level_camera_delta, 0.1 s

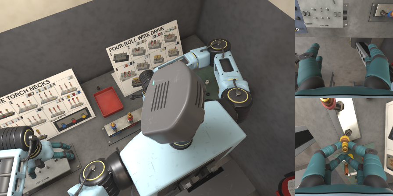R -6 934 494, 1 100 0, -15 0 99, 10, tips 19 -11 131, 19 16 131, -19 5 130, -19 -5 130. L -346 746 186, 0 100 0, 87 0 49, 112, tips 19 66 131, 19 -66 131, -19 -66 131, -19 66 131. Base. Camera 1079, -2 86 50, 100 2 0

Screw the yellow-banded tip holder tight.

R499500495500541501490t500522488i500467480m500471479r500529478 L500500500500500500500 B500500500
